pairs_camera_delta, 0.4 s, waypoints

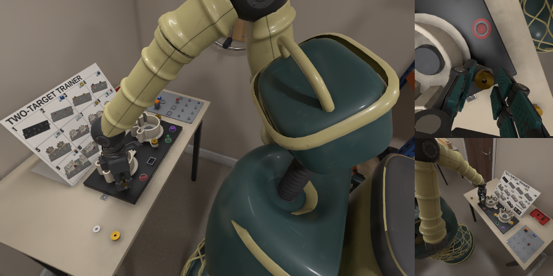R -288 144 753, -9 71 70, 45 66 -60, 34. Base. Camera 737, 9 -70 -70

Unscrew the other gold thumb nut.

position x=+0 y=+2 z=+0 rotation rx=+0.0 ry=+0.0 rz=+0.1 grip=-34 | base forward=+0 left=+0 turn_left=+0.0
